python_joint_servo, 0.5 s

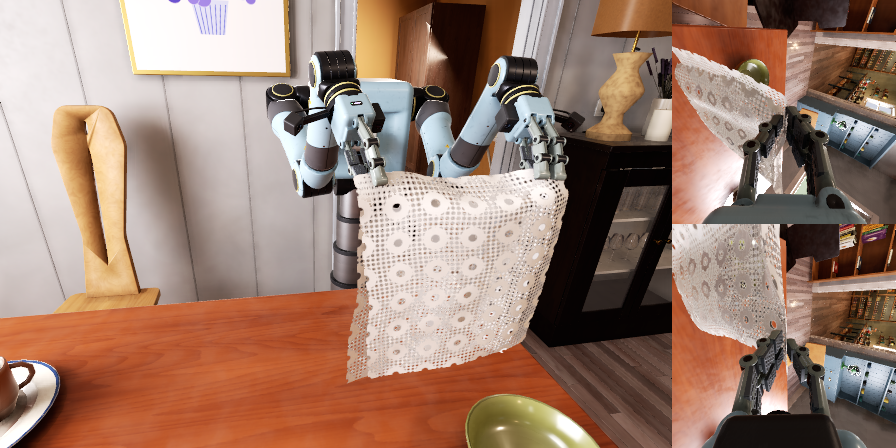R joints 62 -10 84 0 -93 -90, 727 -133 391, 76 17 -63, 63 2 77, 3. L joints 61 -11 85 -3 -92 -89, 727 134 390, 77 -14 -63, 63 -1 77, 3. Torso joints 407. Camera 1190 -276 527, -91 16 -38, 17 99 2
right.servo_j([1.079, -0.172, 1.474, -0.001, -1.616, -1.570])
right.gripper.move(0.003)
left.servo_j([1.073, -0.191, 1.481, -0.053, -1.613, -1.556])
left.gripper.move(0.003)
torso.move(0.407)

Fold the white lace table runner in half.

right.servo_j([1.177, -0.171, 1.239, -0.040, -1.516, -1.544])
right.gripper.move(0.002)
left.servo_j([1.168, -0.181, 1.252, -0.078, -1.513, -1.519])
left.gripper.move(0.006)
